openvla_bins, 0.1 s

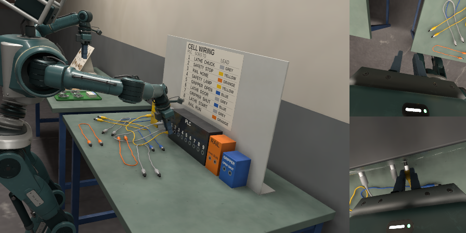R -26 69 1517, 21 88 44, 47 30 -83, 14. L -494 -329 1750, -11 95 29, 47 31 -83, 28. Base. Camera 572, 11 -95 -29

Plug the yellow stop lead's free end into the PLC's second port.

131 128 129 128 128 128 1 128 128 128 128 128 128 65 128 128 128
